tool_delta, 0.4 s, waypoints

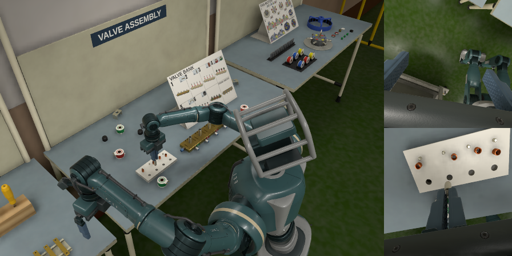R -171 1118 1072, 0 100 0, 67 0 74, 4. L -267 850 570, 0 100 0, 48 0 88, 110. Base. Camera 2039, 0 66 75, 100 0 0

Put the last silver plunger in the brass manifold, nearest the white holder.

R502648477500500500496 L500500500 B500500500
